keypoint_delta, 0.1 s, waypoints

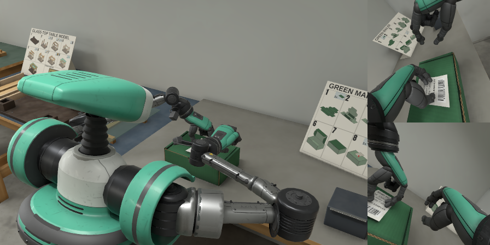R 141 672 1071, 38 76 52, 44 -65 62, 28, tips 14 26 124, 23 68 126, 7 68 125, -10 40 66, -21 39 60. L 54 736 1165, 1 100 1, -99 1 12, 29, tips 13 -26 123, 23 -70 125, 6 -70 125, -10 -41 64, -21 -39 59. Base. Camera 1629, -1 48 88, 100 2 0

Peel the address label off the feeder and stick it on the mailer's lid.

R592476507467525454485531478t500493500i500507500m500508500r500500499l500500500 L486505483494500495502500493t502503501i500500500m500500500l501500499 B500500500
